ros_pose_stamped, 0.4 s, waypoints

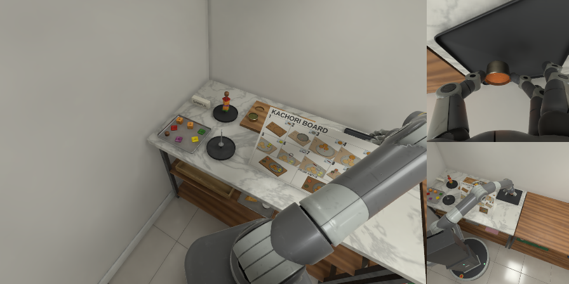R 315 -804 89, 16 -42 -89, 93 36 0, 49, tips 0 -38 176, 30 99 175, 0 35 178, -30 95 176. Base. Camera 13 135 828, 61 -18 -77, -28 -96 0
pose: {position: {x: 0.3148, y: -0.8037, z: 0.0892}, orientation: {x: 0.552, y: 0.802, z: -0.130, w: 0.190}}
gripper: {position: 0.0490}
thumb: {thumb_x: 0.0000, thumb_y: -0.0375, thumb_z: 0.1758}
index: {index_x: 0.0303, index_y: 0.0986, index_z: 0.1749}
middle: {middle_x: 0.0000, middle_y: 0.0348, middle_z: 0.1778}
ring: {ring_x: -0.0303, ring_y: 0.0950, ring_z: 0.1758}
base: {forward: 0.0000, left: 0.0000, turn_left: 0.000}

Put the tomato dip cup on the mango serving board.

pose: {position: {x: 0.4190, y: -0.7428, z: 0.0924}, orientation: {x: 0.518, y: 0.825, z: -0.122, w: 0.192}}
gripper: {position: 0.0344}
thumb: {thumb_x: 0.0000, thumb_y: -0.0295, thumb_z: 0.1744}
index: {index_x: 0.0303, index_y: 0.0959, index_z: 0.1753}
middle: {middle_x: 0.0000, middle_y: 0.0230, middle_z: 0.1753}
ring: {ring_x: -0.0303, ring_y: 0.0949, ring_z: 0.1759}
base: {forward: 0.0001, left: 0.0000, turn_left: 0.000}
